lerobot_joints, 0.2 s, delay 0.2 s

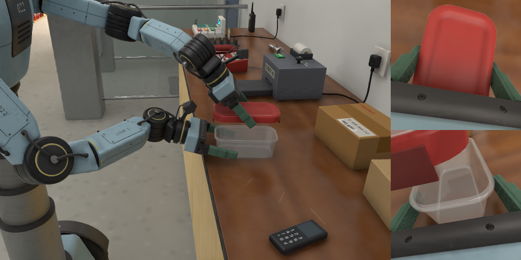R joints 27 8 -49 77 -47 -54 -101, 604 -91 28, 96 -14 -24, -14 -99 1, 107. L joints 74 -7 -84 49 -141 61 58, 649 -73 105, 64 -8 -76, -14 -99 -1, 97. Torso joints 334. Camera 430 -902 485, 9 89 -45, 100 -10 0
{"right_j1.pos": 26.9, "right_j2.pos": 7.8, "right_j3.pos": -49.0, "right_j4.pos": 77.2, "right_j5.pos": -47.5, "right_j6.pos": -54.2, "right_j7.pos": -101.2, "right_grip.pos": 97, "left_j1.pos": 73.8, "left_j2.pos": -6.6, "left_j3.pos": -84.0, "left_j4.pos": 49.2, "left_j5.pos": -141.1, "left_j6.pos": 60.6, "left_j7.pos": 57.8, "left_grip.pos": 88, "t1.pos": 333.5}

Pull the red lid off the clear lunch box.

{"right_j1.pos": 23.0, "right_j2.pos": 9.9, "right_j3.pos": -49.5, "right_j4.pos": 88.3, "right_j5.pos": -46.2, "right_j6.pos": -59.9, "right_j7.pos": -106.1, "right_grip.pos": 100, "left_j1.pos": 72.8, "left_j2.pos": 9.4, "left_j3.pos": -83.0, "left_j4.pos": 64.3, "left_j5.pos": -139.9, "left_j6.pos": 60.5, "left_j7.pos": 56.2, "left_grip.pos": 79, "t1.pos": 333.5}
